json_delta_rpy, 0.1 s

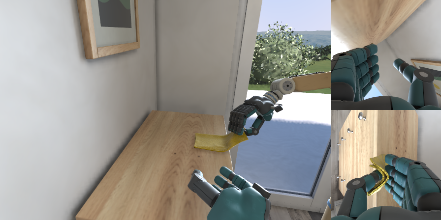R 349 -317 1030, 65 41 -65, 70 0 71, 0, tips 0 -17 182, 43 8 184, 14 8 184, -14 8 184, -43 8 184. L 475 68 1061, 43 -88 -21, 79 26 55, 40, tips 0 35 181, 43 -31 184, 14 -31 184, -14 -31 184, -43 -31 184. Camera 506 472 1423, 19 -91 -38, -98 -20 0

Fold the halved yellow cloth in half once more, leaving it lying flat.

{}
